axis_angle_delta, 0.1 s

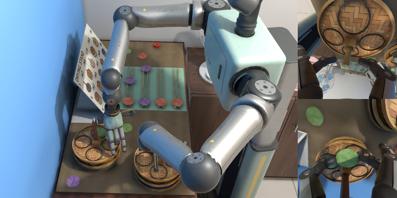R 517 -22 111, 6 2 -100, -24 97 0, 50, tips 0 -35 132, 23 83 142, 0 33 134, -23 82 143. L 340 102 149, -27 -44 -85, 95 -27 -16, 50, tips 0 35 131, 23 -102 129, 0 -33 132, -23 -102 129. Camera 559 983 1332, -13 -69 -71, -99 16 2

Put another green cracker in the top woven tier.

right position: 0.9 1.7 -1.3; rotation: 0.35 -0.78 -0.52 0.4; gripper: 3.6; thumb: 0.0 0.3 0.0; index: 0.0 0.1 0.0; middle: 0.0 -0.5 -0.1; ring: 0.0 0.1 0.0
left position: 0.0 0.0 0.0; gripper: 5.0; thumb: 0.0 0.0 -0.1; index: 0.0 0.1 0.1; middle: 0.0 0.0 0.0; ring: 0.0 0.0 0.0
